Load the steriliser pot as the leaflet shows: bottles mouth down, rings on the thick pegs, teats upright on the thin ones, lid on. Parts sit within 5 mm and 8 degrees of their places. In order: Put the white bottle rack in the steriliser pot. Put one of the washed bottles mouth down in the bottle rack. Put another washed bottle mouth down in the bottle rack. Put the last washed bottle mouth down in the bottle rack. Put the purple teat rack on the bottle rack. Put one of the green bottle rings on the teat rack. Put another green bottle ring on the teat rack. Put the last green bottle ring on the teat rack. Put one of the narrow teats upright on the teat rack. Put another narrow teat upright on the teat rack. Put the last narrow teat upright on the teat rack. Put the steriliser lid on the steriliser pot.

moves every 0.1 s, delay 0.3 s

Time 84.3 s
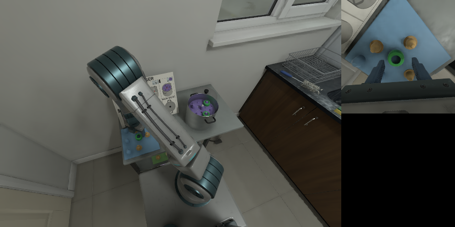C552 R450681347500600500593500463060e469545312 E482552

hold
R500502500
R500510500
R500519501
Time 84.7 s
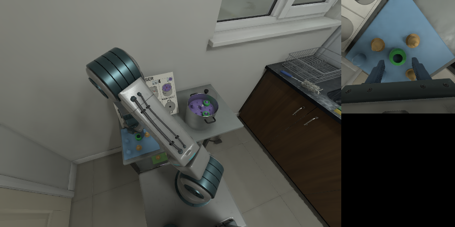C552 R449682347500600500593500463060e469545312 E482552

R500520501
R499516500
R499508499
hold
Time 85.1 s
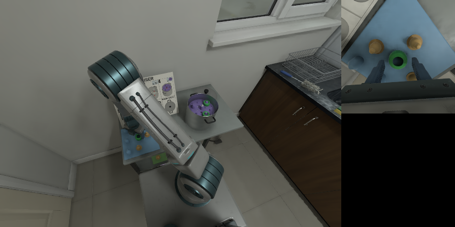C552 R449687347500600500593500463060e467548314 E482552

hold
R500499500500500500471
R500500500
hold
hold
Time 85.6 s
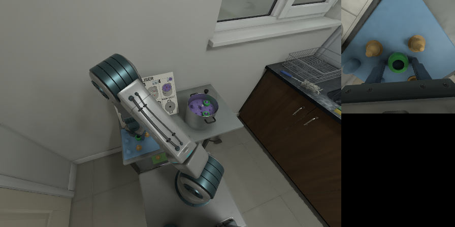C552 R449690347500600500593500463060e466551317 E482552

R500498500
R500489500
R500479500
R501467500
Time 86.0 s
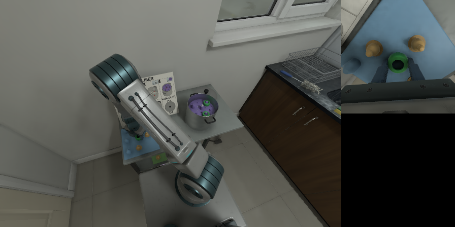C552 R449690347500600500593500463043e466551317 E482552

R501461500
R501466500
R501478500
R500490501
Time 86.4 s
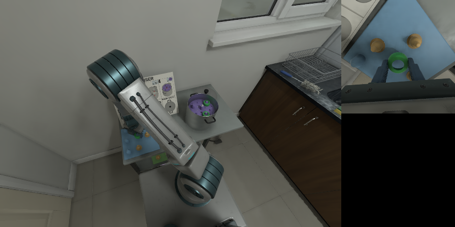C552 R449680347500600500593500463043e471542309 E482552

hold
hold
R500500499
R501498500500499500500
